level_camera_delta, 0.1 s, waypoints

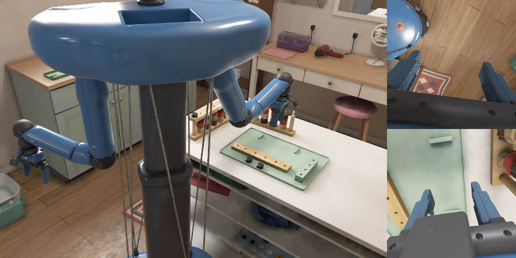R 429 848 1482, 0 100 0, 59 0 81, 62. L -623 904 1103, 0 100 0, -90 0 43, 94. Base. Camera 1768, 1 52 86, 100 -2 0

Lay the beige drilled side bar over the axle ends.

R460533438499499500500 L500500500 B500501500
